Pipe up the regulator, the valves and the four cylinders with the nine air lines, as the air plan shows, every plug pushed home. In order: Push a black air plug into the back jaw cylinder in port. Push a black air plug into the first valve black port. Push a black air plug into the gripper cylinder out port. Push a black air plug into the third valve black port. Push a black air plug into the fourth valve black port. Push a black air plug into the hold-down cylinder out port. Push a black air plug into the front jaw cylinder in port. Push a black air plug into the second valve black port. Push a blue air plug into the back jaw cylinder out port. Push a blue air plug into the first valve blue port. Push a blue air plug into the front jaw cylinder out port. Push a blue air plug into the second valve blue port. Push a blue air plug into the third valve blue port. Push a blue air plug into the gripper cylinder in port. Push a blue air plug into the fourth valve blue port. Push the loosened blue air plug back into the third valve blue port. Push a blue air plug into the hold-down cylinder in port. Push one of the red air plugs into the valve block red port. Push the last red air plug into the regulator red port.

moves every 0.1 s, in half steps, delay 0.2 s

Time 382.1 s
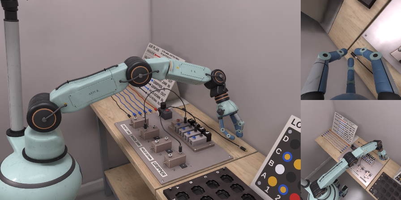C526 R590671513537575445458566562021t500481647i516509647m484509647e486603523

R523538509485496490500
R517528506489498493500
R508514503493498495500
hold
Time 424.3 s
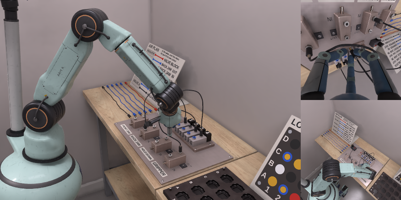C526 R516659515510582557510442581016t500481647i514508649m490506651e450546495

R492510503500502498500
hold
R500500500
hold
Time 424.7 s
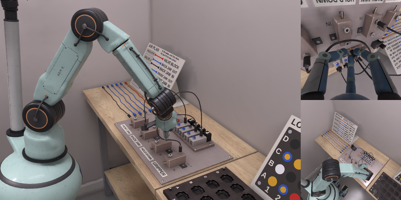C526 R515661515512582556510442581015t500481647i514508649m490506651e450546496

hold
hold
hold
R498506500498500500500
R498514498
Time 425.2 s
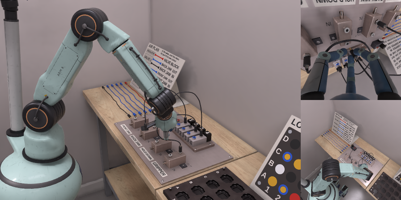C526 R515661515512582556510442581015t500481647i514508649m490506651e450546496

R498518498498498500500
R498516500498498500500
hold
R498502500498500500500
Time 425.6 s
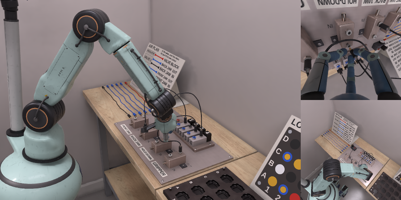C526 R514664515511583555509444582015t500481647i514508649m490506651e451547496

hold
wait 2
R500502502
R500504504
R498504504
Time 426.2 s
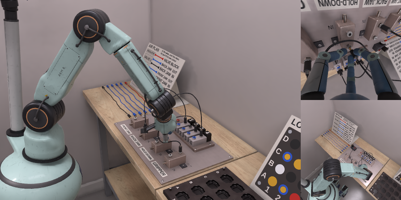C526 R514664515511583554509445583015t500481647i514508649m490506651e451547496

R500504502
R500504500
R500506498
R498506500
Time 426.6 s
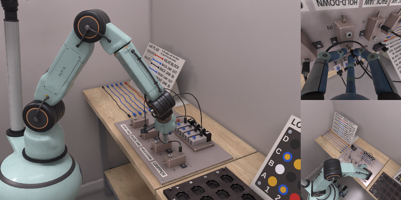C526 R514665516511583554509445583015t500481647i514508649m490506651e452547496

R498506500
R500506500
R500506500
R500504500
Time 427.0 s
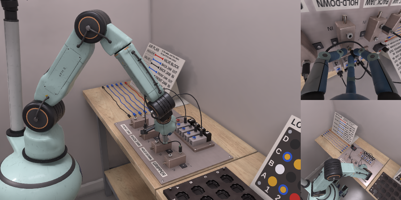C526 R514666516511583555509444583015t500481647i514508649m490507651e452548496

hold
hold
hold
hold
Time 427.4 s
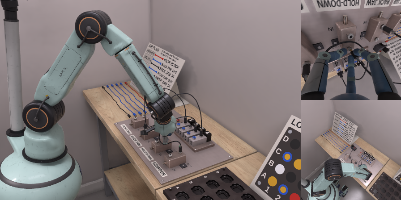C526 R514667516511583555509444583015t500481647i514508649m490507651e452548496

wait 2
Rt500499500i505502497m490505495
R500500500i506502497m489505494
Ri506503497m489505493
Ri503502500m495502499
Ri500500501m500500501
hold
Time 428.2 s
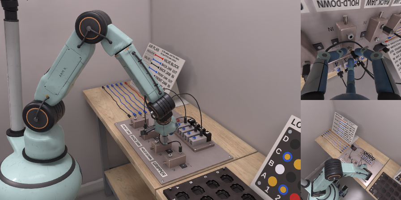C526 R514667516511583554509445583027t500480647i519511646m480511644e452548496

Rm502499501
hold
R500500502498500500500
R500498502492500501500
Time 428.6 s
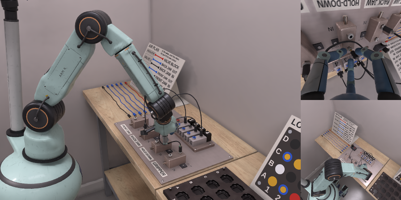C526 R514667516511583554509445583025t500480647i518510647m482510646e452548496

R500498504484500504500
R501496506478500504500
R499496508474500505500
R499496508475500507500
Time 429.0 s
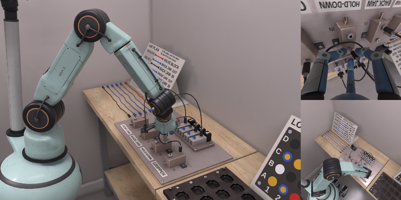C526 R514666516509590544510456589025t500480647i518510647m482510646e450546499

R501498508475498507500
R503498508474498505500
R503498508474500505500
R503498508474500505500
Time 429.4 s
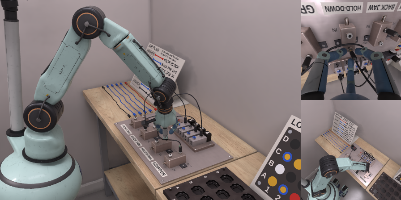C526 R514666517505596528511471595025t500480647i518510647m482510646e448545503

R501498508474500505500
R501498508472500505500
R501498506476500505500
R501498506484500504500
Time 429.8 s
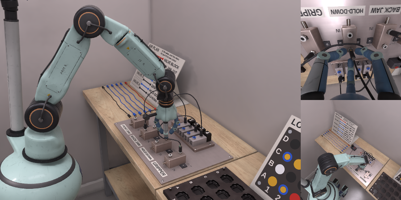C526 R514665518502600509512491599025t500480647i518510647m482510646e448546508

R500498504490500503500
hold
hold
hold
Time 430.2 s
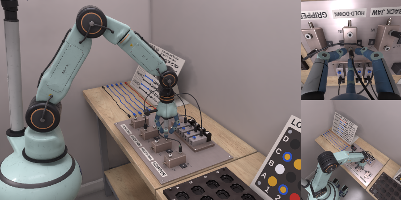C526 R514665519500600500512500599025t500480647i518510647m482510646e448546510

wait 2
Rt500506500i495497500m504498500
hold
Rm504498500
Rt500506500i495497500m504498500
Rt500505500i495497500m504498500
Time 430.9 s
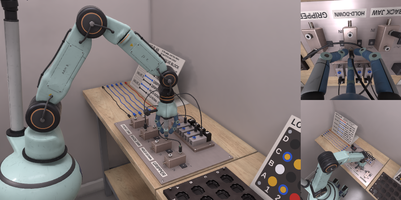C526 R514665519500600500512500599015t500485647i514508647m485508647e448546510

Rt500505500i495497500m504498500
Rt500502499i498499499m501500499
Rt500511495i486492492m513493493
Rt500520488i475486481m525486483
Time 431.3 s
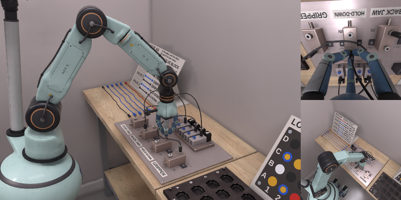C526 R514665519500600500512500599010t500489647i511506648m487507647e448546510

Rt500526483i468481473m532482475
hold
Rt500522486i471484478m528484479
Rt500517490i476488484m522487485
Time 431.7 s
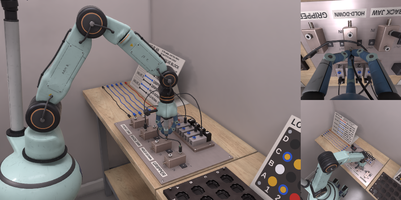C526 R514665519500600500512500599005t500492646i510504646m489507646e448547510

hold
R500502500
R500506500
R500508500
R500510500t500519489i475487482m524486484
R500512498t500521487i472485479m526484481
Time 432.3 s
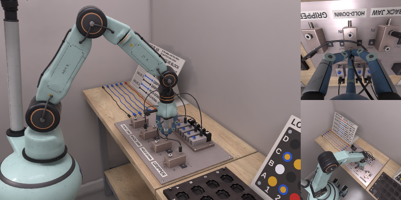C526 R514666519500600500512500599006t500492646i510504647m489507646e449547510

R500514498t500523485i469484476m529483478
R500514500t500524484i468483474m530482476
R500516500
R500518500
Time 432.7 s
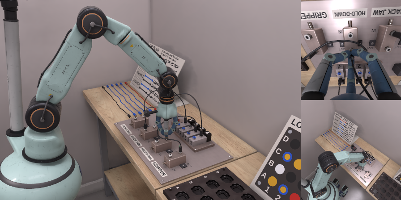C526 R514666519500600501512499599005t500492646i510504646m489507646e449547510

R500520502
R500520502
R500520502
R500518502
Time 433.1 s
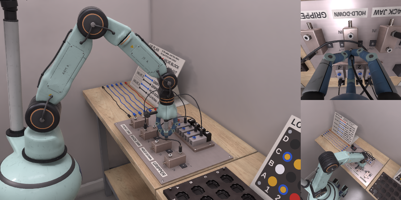C526 R514668519500600501512499599005t500492646i510503646m490507646e450548510

hold
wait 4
R500512504
R500506504
R500502504
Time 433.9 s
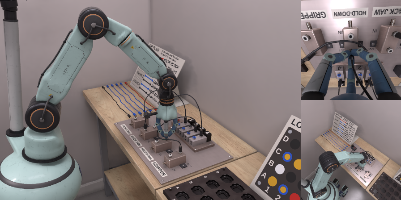C526 R514668519500600501512499599005t500492646i510503646m490507645e450548510

R500498504
R500494504
R500490502
hold
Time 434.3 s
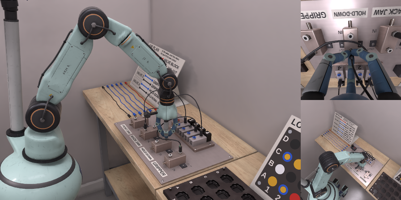C526 R514668519499600500512500599005t500491646i511503646m490507646e450547510

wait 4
R500496502t500521486i471486478m526484479
R500500502t500509493i484494489m514491490
Rt500494499i501503498m499500499
R500496502t500489501i507507500m493503501
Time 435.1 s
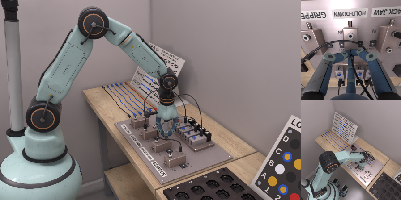C526 R514668519500600500512500599006t500491646i511503646m490507646e450547510

R500480500t500489501i507508501m492504501
R500458498i507508501m493504501
R499438488t500497500i503503500m497502500
R499424476t500501500i501500500
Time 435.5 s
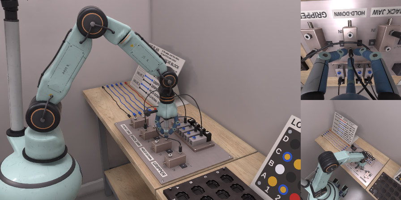C526 R514663519500600501512500599024t500479647i517510646m483510646e447546509

R497420470t500501500i499499500m501500500
R490422469500504500500
R481422470500512500500
R471424473498518500500
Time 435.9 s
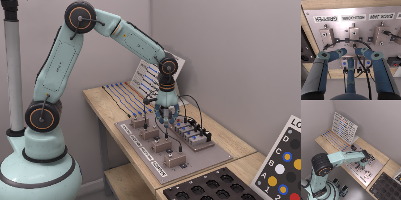C526 R513646513500600501513499599025t500480647i517510646m482511646e438540506

R465424478498524502500
R466430482500524502500
R481458490500516502500
R494486497
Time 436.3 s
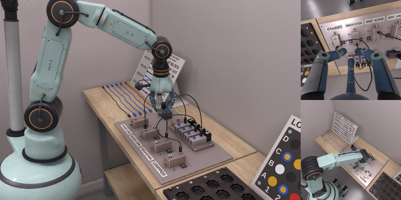C526 R506630508500600501529499596024t500480647i517510646m482511646e425535504

hold
hold
R495488507500514500500
R487478513500530500500t500504498i496497498m504497498
